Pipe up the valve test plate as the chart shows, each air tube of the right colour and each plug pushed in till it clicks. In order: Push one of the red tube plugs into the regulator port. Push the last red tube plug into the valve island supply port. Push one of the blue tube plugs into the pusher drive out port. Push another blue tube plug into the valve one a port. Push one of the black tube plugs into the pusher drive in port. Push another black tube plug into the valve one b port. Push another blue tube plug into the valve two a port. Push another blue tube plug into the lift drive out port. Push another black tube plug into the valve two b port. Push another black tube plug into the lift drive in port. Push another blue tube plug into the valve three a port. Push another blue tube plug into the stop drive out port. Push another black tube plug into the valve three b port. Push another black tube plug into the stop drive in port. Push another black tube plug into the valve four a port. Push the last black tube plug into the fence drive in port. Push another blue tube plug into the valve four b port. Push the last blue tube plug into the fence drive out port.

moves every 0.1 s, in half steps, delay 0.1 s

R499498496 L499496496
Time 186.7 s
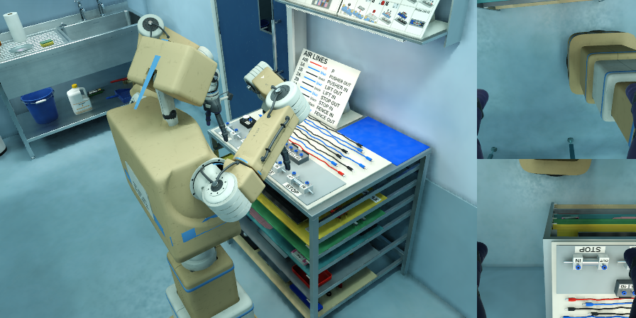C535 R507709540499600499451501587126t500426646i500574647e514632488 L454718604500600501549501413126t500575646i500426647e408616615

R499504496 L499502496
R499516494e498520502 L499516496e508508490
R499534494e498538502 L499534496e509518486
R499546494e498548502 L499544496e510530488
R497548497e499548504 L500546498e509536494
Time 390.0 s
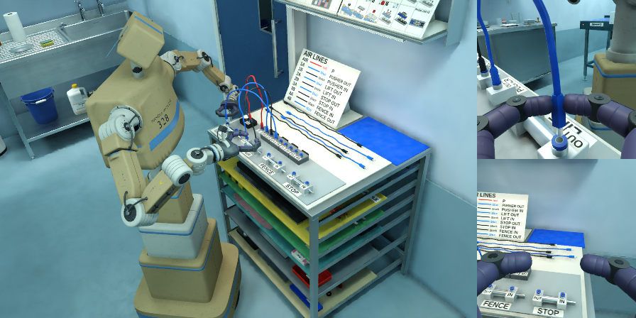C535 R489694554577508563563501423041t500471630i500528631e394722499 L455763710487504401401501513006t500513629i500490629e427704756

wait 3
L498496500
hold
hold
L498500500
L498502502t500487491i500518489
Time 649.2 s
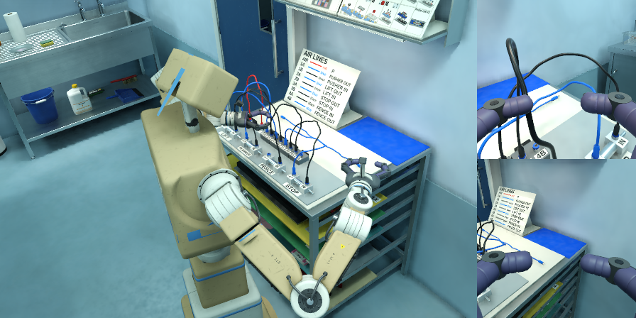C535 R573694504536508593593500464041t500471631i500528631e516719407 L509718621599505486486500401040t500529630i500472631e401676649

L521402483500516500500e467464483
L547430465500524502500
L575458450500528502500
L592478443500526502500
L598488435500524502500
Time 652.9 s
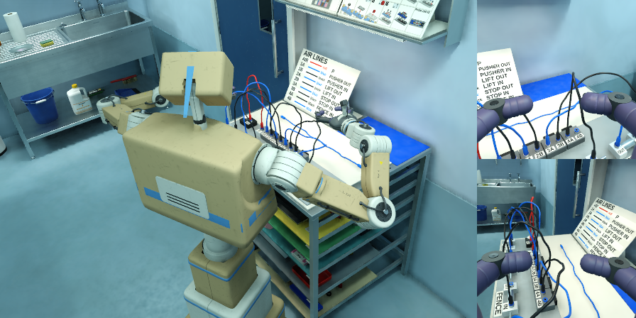C535 R556694588468508594595500532041t500471631i500528631e572718473 L473694640599508515515500401040t500529630i500472631e352688613

B505496580
B505497576
B505497572
B504497568
B504498565
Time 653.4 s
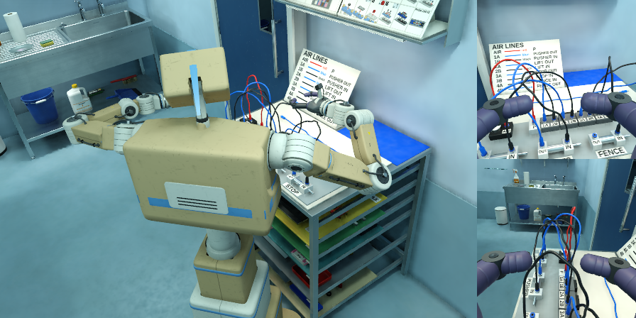C535 R535694614445508583583500555041t500471631i500528631e581718511 L441694643591508540540500408040t500529630i500472631e329688582

B504498559
B503498552
B503498544
B502498537
B502499529
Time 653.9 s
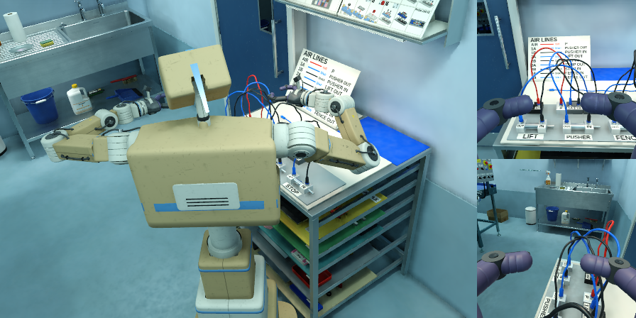C535 R512694631428508569569500573041t500471631i500528631e580718540 L414694639580508559559500419040t500529630i500472631e319688556

B501499520
B501499512
hold
hold
hold
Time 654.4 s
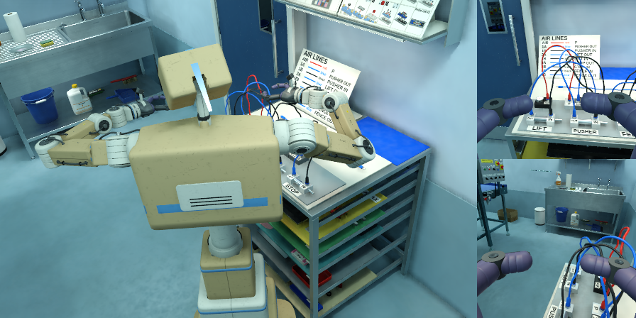C535 R506694635424508565565500576041t500471631i500528631e579718549 L408694637577508563564500423040t500529630i500472631e318688547

hold
R513496493492498490500
R530494489483496479500
R568496483477490470500
R603498477474484465500
R621504471474482467500t500500499e549380489
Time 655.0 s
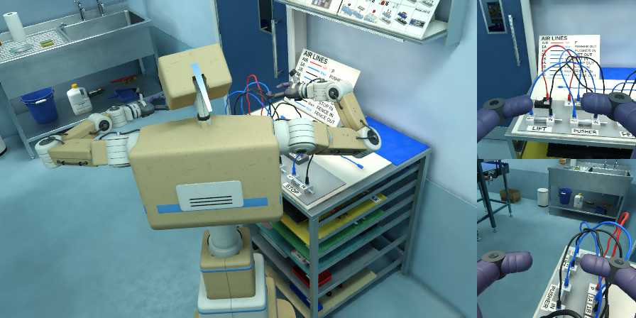C535 R513694633424525560562500578041t500471631i500528631e585707550 L408694637577508563564500423040t500529630i500472631e318688547

R624510468477482468500e539382481
R610518471482486473500e522406489
R599522476484490475500e506426501
R587528478487492476500e503434503
R583536477487496478500e501440496
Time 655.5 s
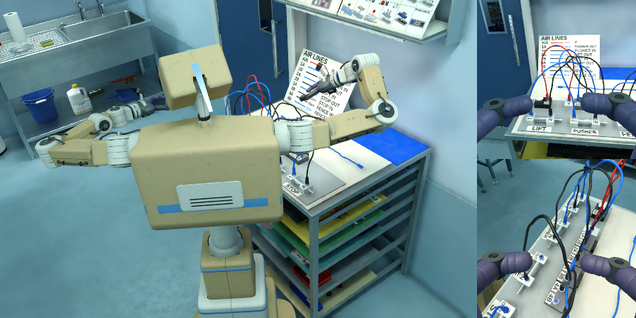C535 R544699625427554542551501586041t500471630i500528631e593681547 L409694637577508563564500423040t500529630i500472631e318688547

R583544475487500478500e498446492
R588554474486504474500e497456497
R593564475486508472500e496470501
R593574475483514469500e496478501
R591580477478520466500e498492502
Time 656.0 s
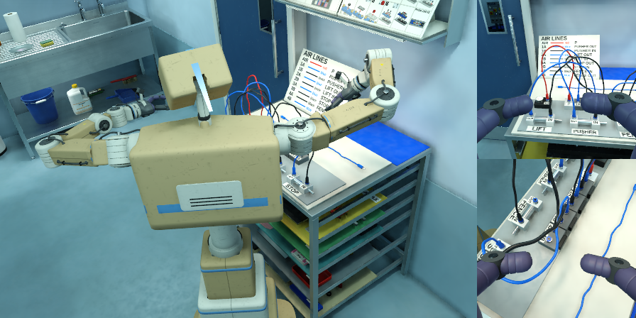C535 R565711620438570536551501586041t500471630i500528631e594669544 L409693637577508563564500423040t500529630i500472631e318688547

R580580480476530466500e498500502
R567582487475536469500e499510506
R557594489472538467500
R549606489470534468500
R533616493471528472500
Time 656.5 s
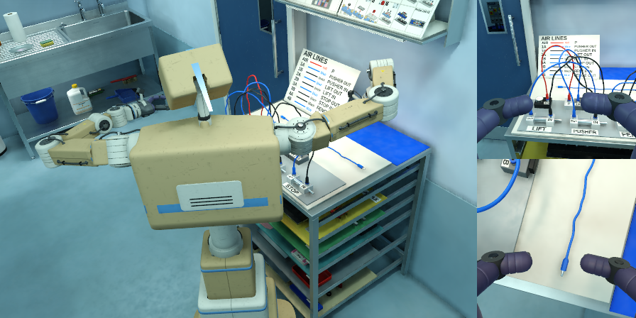C535 R590737615472592528573502568041t500471630i500528631e594670545 L409694637577508563564500423040t500529630i500472631e318688547

R516622497472522476500
R504610499482512484500
R499598496
R497576495
R497556497
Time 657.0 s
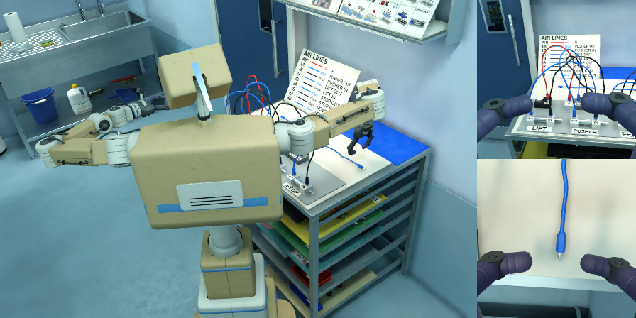C535 R596767613491599511584501555041t500471630i500528631e589679556 L409694637577508563563500423040t500529630i500472631e318688547

R496530499
hold
hold
hold
hold
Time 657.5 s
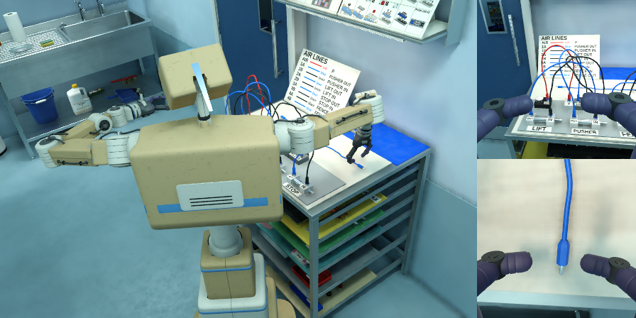C535 R596775613491599512583501555041t500471630i500528631e588683557 L409694637577508563564500423040t500529630i500472631e318688547

hold
hold
R496496499
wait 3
R509516496500502500500t500505500i500495500
R517532494500504500500
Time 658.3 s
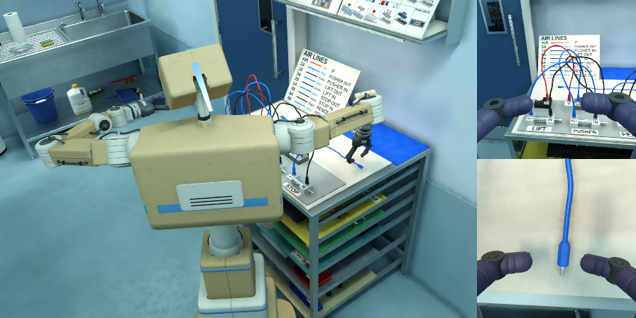C535 R595775613491599512583501555041t500471630i500528631e588682557 L409694637577508563564500423040t500529630i500472631e318688547

R513534495t500505500i500495500e489516517
R503526497i500495500e491510514
R500520498t500502500i500496500
R499518496t500502500
R499512496t500503500i500498500
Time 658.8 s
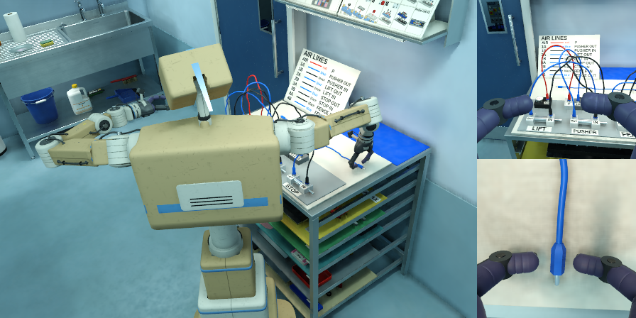C535 R598784613491599512584501554028t500477630i500521631e586686560 L409694637577508563564500423040t500529630i500472631e318688547

R500506498t500501499i500496498
R498500498t500502500i500499500
Rt500501499i500496498
Rt500501501i500501501
Rt500504501i500496501
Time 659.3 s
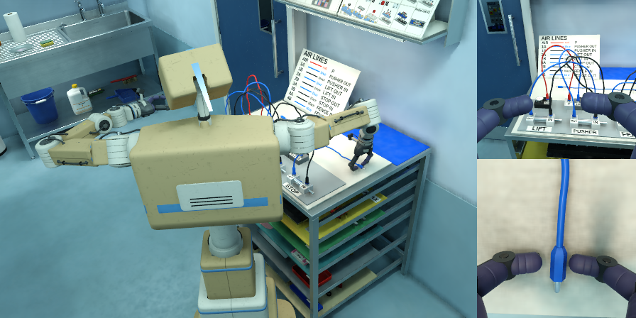C535 R598786613491599512584501554021t500480629i500517630e585688560 L409694637577508563564500423040t500529630i500472631e318688547

Rt500504501i500496501
Rt500504500
Rt500504500i500495500
Ri500495500
Rt500503500i500495500
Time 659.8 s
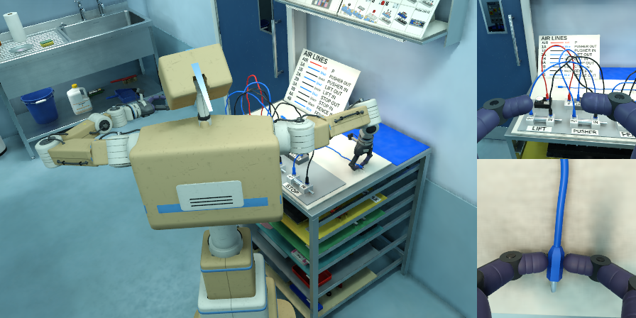C535 R598786613491599512584501554011t500485630i500513631e586688560 L409694637577508563564500423040t500529630i500472631e318688547

Rt500501498i500495497
Rt500505496i500490494
Rt500507494i500487491
R500496498t500507496i500489493
R499488496500500502500t500507497i500490495
R497476497503500503500i500489495
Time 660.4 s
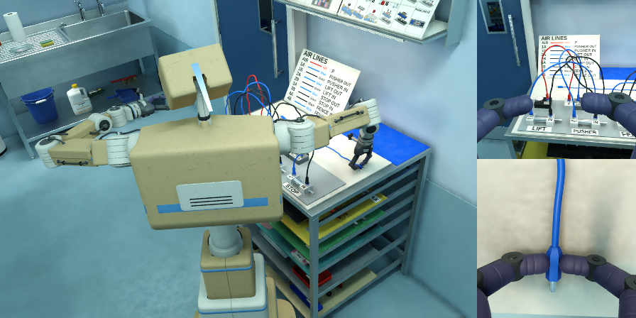C535 R598786613491599512584501554007t500486629i500510629e585688560 L409694637577508563564500423040t500529630i500472631e318688547

R498456498507500505500t500508496i500488494
R496438501514500507500t500509496i500487493
R486418511524500515500t500510495i500486492
R476410520534498523500i500485491
R468428530539496528500t500511494i500483490
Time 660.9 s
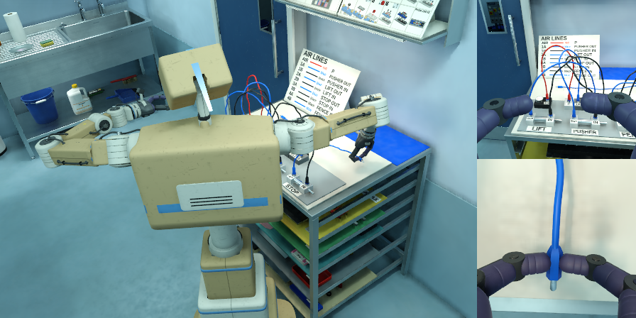C535 R596773614485596523584500554006t500487630i500510630e592682551 L409694637577508563563500423040t500529630i500472631e318688547

R461458537541496530500
R455482545544498531500t500512493i500482488
R450496550544498531500
R449502548544498531500t500513492i500480487
R449504548546498531500
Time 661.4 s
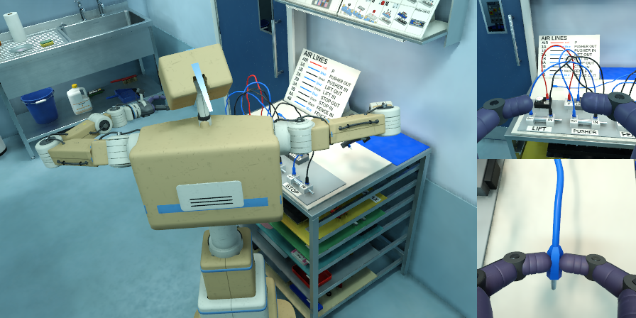C535 R585762627462575554583502556006t500488630i500510631e596684539 L409694637577508563564500423040t500529630i500472631e318688547

R449502546546498531500
R447502547544496531500
R450504544544496531500
R453506535544498531500
R447506520544498531500e434622515
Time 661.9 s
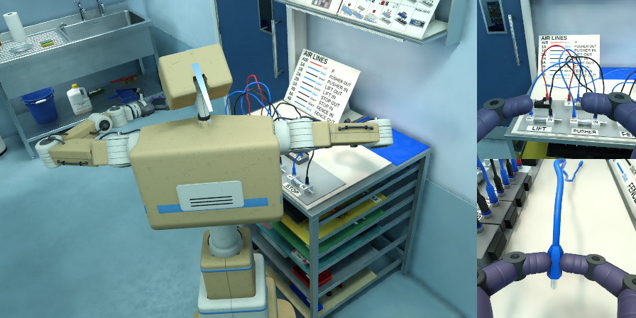C535 R572762641444536574580502560005t500488630i500510631e591700544 L409694637577508563564500423040t500529630i500472631e318688547

R445506500537500527500e438604499
R438506479524502517500e470560476
R427502467510502508500e503520456
R428498463
R432498464
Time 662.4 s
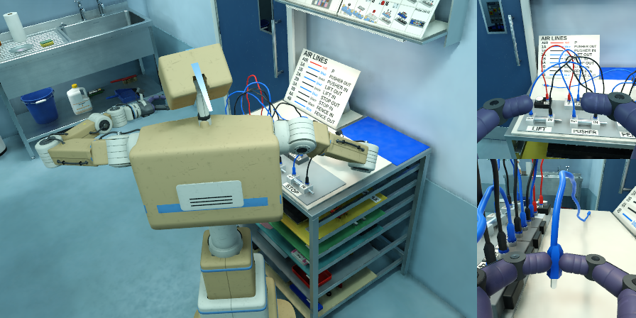C535 R556762641440505580580501560005t500488630i500510631e582719541 L409694637577508563563500423040t500529630i500472631e318688547

R440500468
R444500471
R454498476
R465498481
R479498488
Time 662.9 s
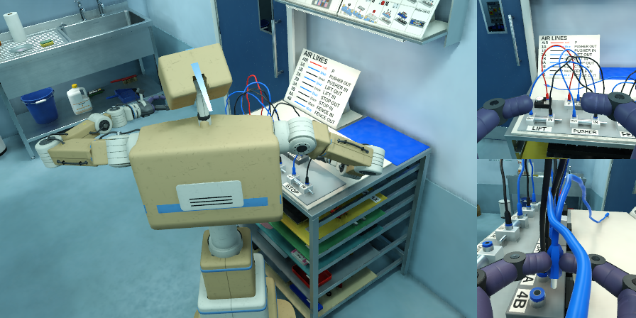C535 R542762634440505580580502560006t500488630i500510631e585718534 L409694637577508563563500423040t500529630i500472631e318688547

R492498494502498502500
hold
hold
hold
hold
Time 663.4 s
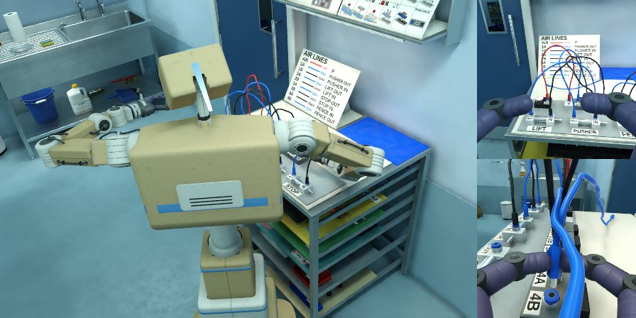C535 R538762632439504579579501561006t500488630i500510631e584718534 L409694637577508563564500423040t500529630i500472631e318688547

hold
hold
hold
hold
hold
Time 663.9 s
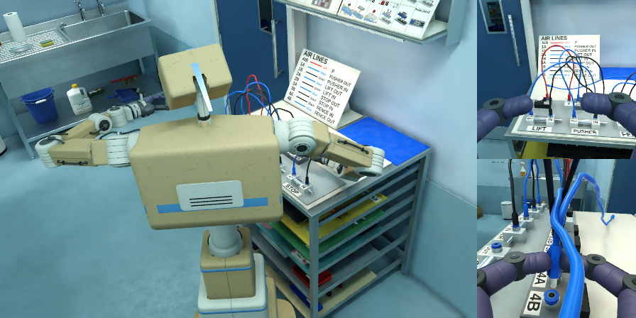C535 R538762632439504579579501561006t500488630i500510631e584718534 L409694637577508563564500423040t500529630i500472631e318688547

R500496498
R499502496
R499510494
R497514497
R496514501500502498500
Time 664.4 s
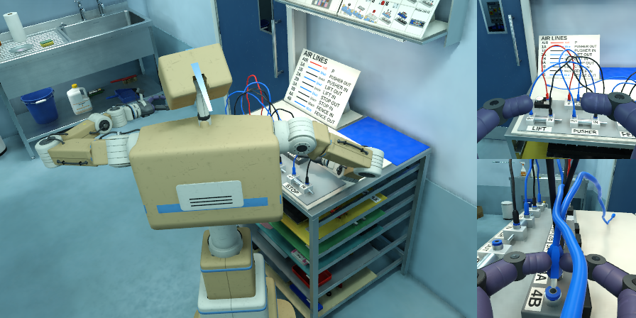C535 R538764632439504579579501561006t500488630i500510631e584719534 L409694637577508563564500423040t500529630i500472631e318688547

R495512503
R498508500
R501506496
R505506493
R504506491
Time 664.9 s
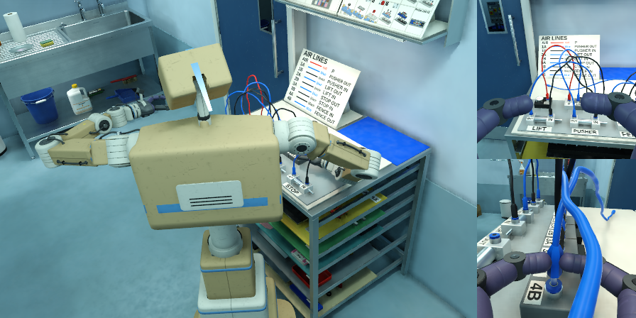C535 R537767632440504580580501560006t500488631i500510632e582721534 L408694637577508563564500423040t500529630i500472631e318688547

R504506491
R505506493t500512491i500480484
hold
hold
hold
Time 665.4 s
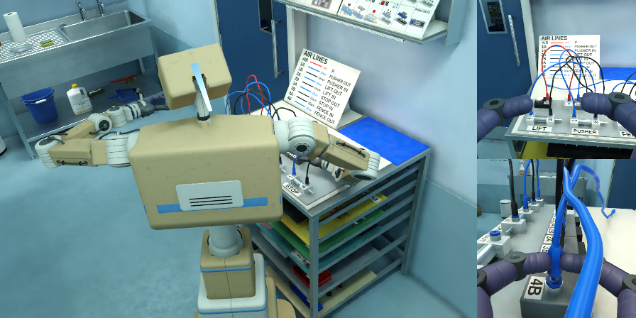C535 R538768632440504580580501560006t500488631i500510632e581722534 L408694637577508563564500423040t500529630i500472631e318688547

Rt500513490i500478483
R503504493
R503510493
R503516493
R503522493
R503526493
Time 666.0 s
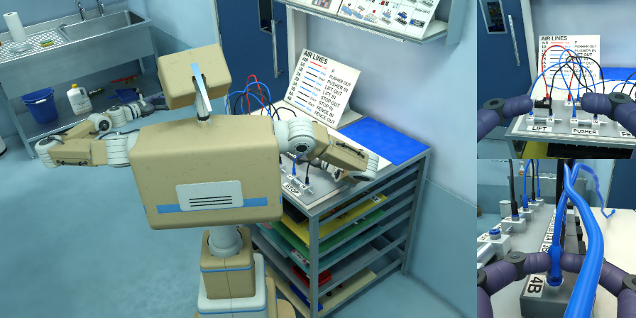C535 R537769632440503580580500560006t500488631i500510632e581723534 L408694637577508563564500423040t500529630i500472631e318688547

R503522493
hold
R503512493
R503508493
hold
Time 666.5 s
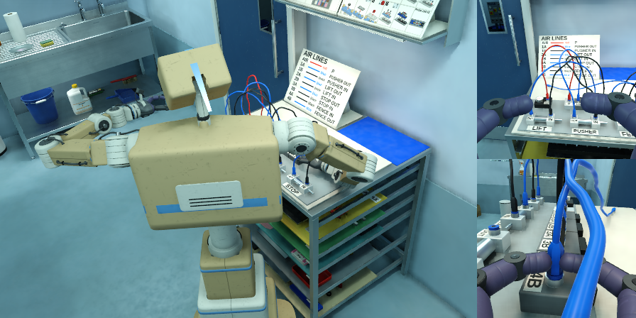C535 R537771632440503580580500560006t500488630i500510632e579725535 L408694637577508563564500423040t500529630i500472631e318688547

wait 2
R503504493t500510494i500482487
R501500494t500508495i500485489
R501498496t500506496i500488491
R501496496t500504497i500490493
Rt500504498i500491494
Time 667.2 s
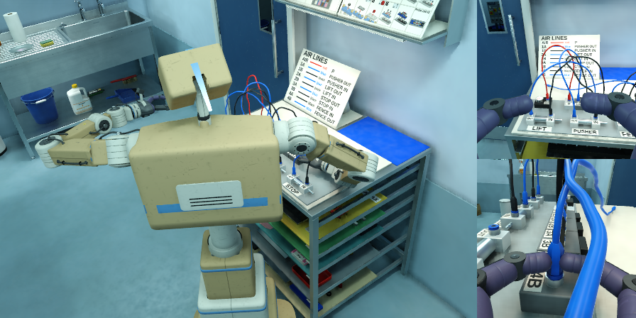C535 R537771632440504580580501560006t500488630i500510632e580724535 L409694637577508563563500423040t500529630i500472631e318688547

Rt500503498i500492494
Ri500493495
Rt500502498i500494495
Rt500502499i500495497
Rt500501500i500498499
Rt500499500i500501500
Rt500497500i500503500
Rt500494500i500505500
Rt500493500i500510499
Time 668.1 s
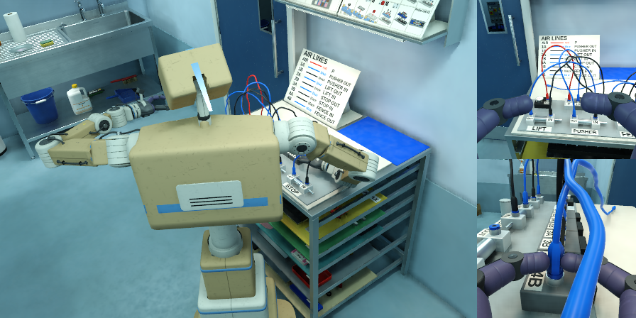C535 R538770632440505580580501560010t500485631i500512632e580724534 L409694637577508563564500423040t500529630i500472631e318688547

Ri500508499
Ri500505499
hold
hold
R501496496
R506494488
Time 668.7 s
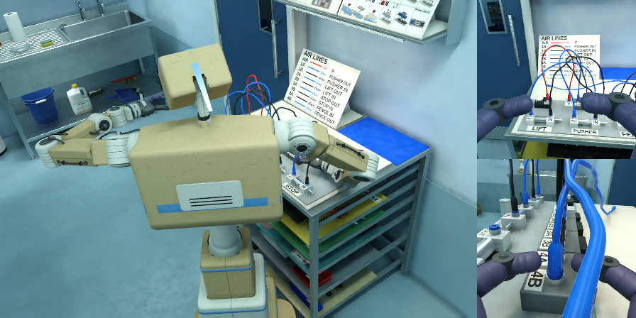C535 R538770632440505580580501560025t500479630i500520631e580724534 L409694637577508563564500423040t500529630i500472631e318688547

R513490483
R525484476
R537480475
R552482493
R563486517
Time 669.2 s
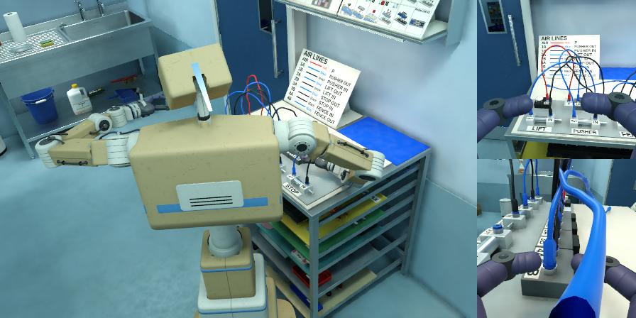C535 R544767627440505580580501560025t500479631i500520631e584720531 L409694637577508563563500423040t500529630i500472631e318688547

R572488539
R579488552
R583478559
R581458560t500495500i500505500
R554422539t500492500i500508500
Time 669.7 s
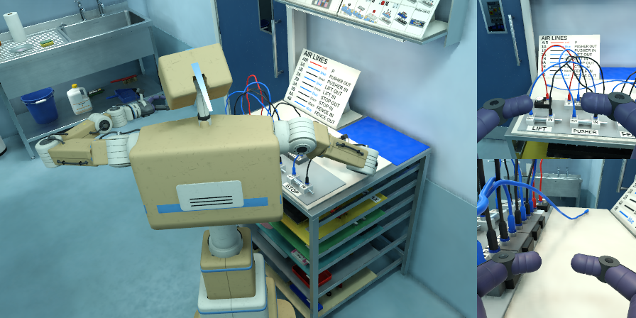C535 R565763640439504579579501561025t500479630i500520631e580721540 L409694637577508563564500423040t500529630i500472631e318688547

R522390516e555438471
R506374499e561432452
R499368494
R499374496
R500376498500498500500
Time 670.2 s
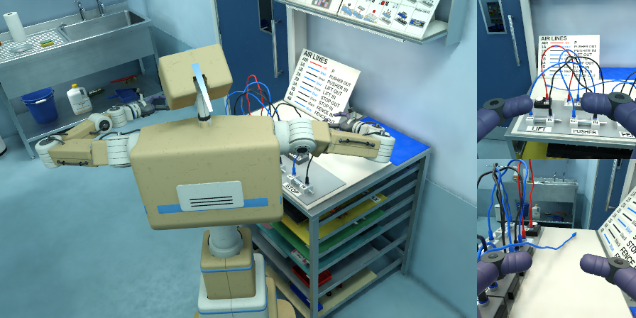C535 R570734643440505580580501560041t500471630i500528631e591706536 L409693636577508563563500423040t500529630i500472631e318688547

R500372498
R497372497500496502500
R488376494500494500500
R472388494500492500500
R434428488500490498500
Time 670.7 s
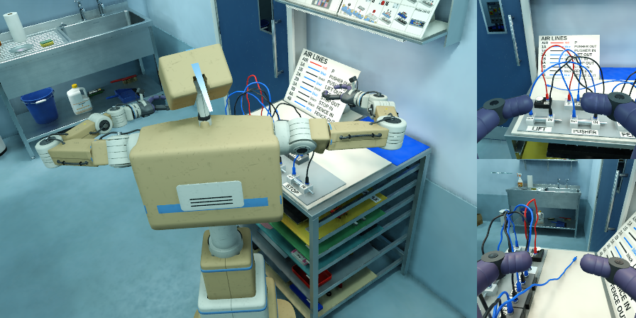C535 R569701643438505578578501562041t500471630i500528631e597689531 L409694637577508563564500423040t500529630i500472631e318688547

R399468480500488498500
R382492477500488500500
R376498477500490500500
R376498477500492500500e496514517
R378496478500492500500
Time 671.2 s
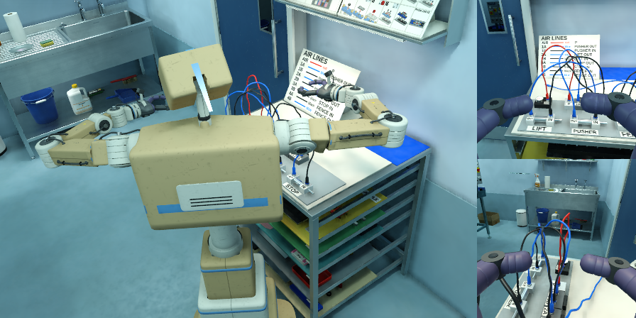C535 R541695639431506572572501569041t500471630i500528631e597686530 L409694637577508563564500423040t500529630i500472631e318688547

R376494479500490498500
R378496478500490498500
R399494480500492498500
R424494482500492500500
R459496489500494500500
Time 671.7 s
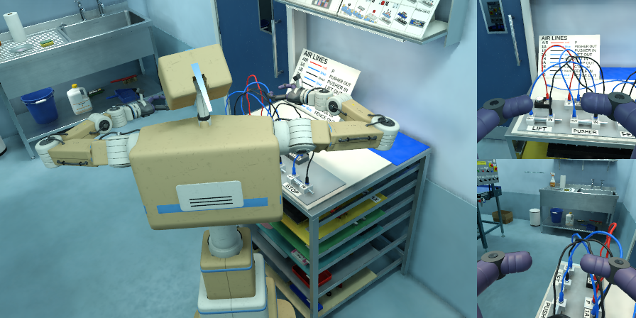C535 R510694634426507567567501574041t500471630i500528631e594694539 L408694637577508563564500423040t500529630i500472631e318688547

hold
R499498496
hold
hold
B501502496
B504506488
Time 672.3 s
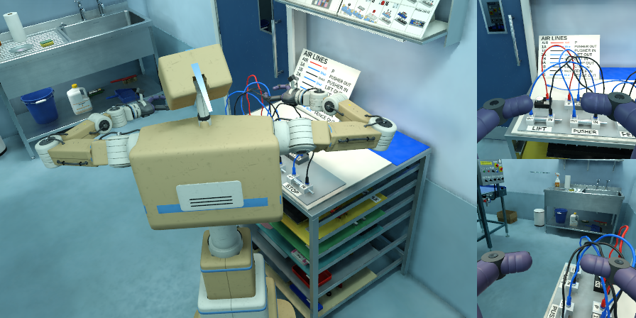C535 R507694633425507565565501576041t500471630i500528631e593696541 L409694637577508563563500423040t500529630i500472631e318688547

B506511478
B508516468
B511520460
B514523452
B516527444
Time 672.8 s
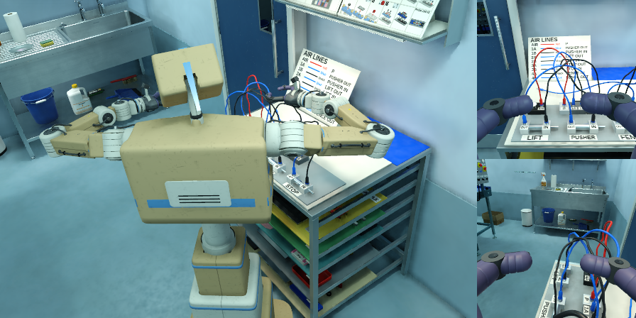C535 R512694631432507573573501568041t500471630i500528631e588696533 L415694646584508554554500416040t500529630i500472631e315688564

B518530438
B520533431
B522535426
B523537422
B524538421
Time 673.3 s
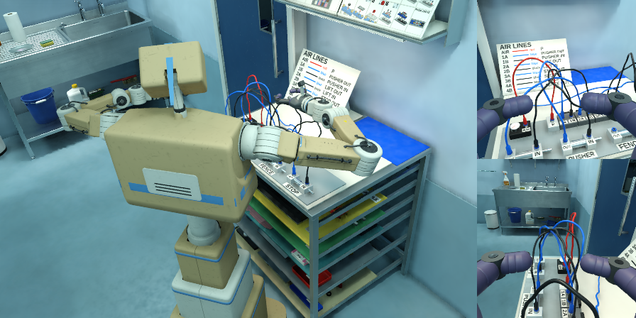C535 R522694626450507586587501550041t500471630i500528631e573696512 L430694662594508534534500406040t500529630i500472631e315688608

B525539418
B524539418
B524539419
B524538421
B523536423
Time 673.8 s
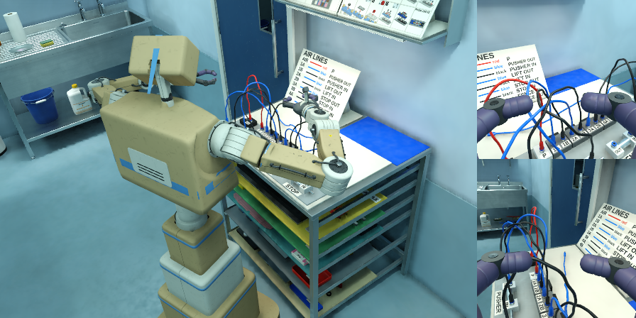C535 R533694615482507598598501518041t500471630i500528631e546696491 L458694679600508502502500400040t500529630i500472631e330688661

B521535427
B520533430
B519530437
B517527444
B514525450
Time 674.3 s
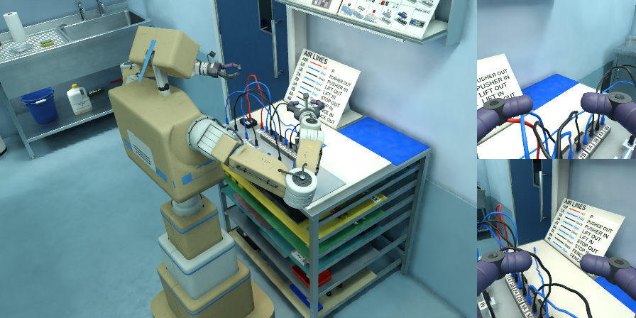C535 R539694605505507600600501495041t500471630i500528631e520696481 L481694685597508478478500402040t500529630i500472631e355688702

B512521457
B509516467
B507512475
B504507486
B501503494
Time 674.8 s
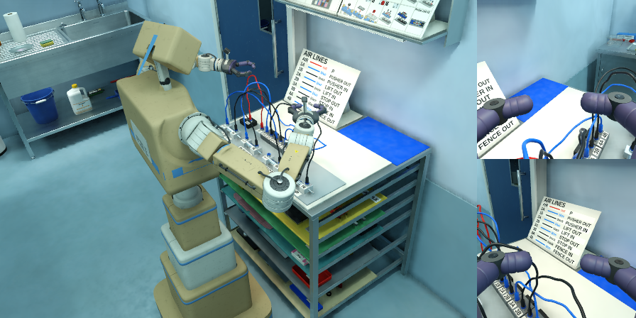C535 R542694598520507598598501480041t500471630i500528631e504696478 L497694686593508463463500407040t500529630i500472631e373688721

B499503494
B496506487
B493511478
B491515468
B489520460
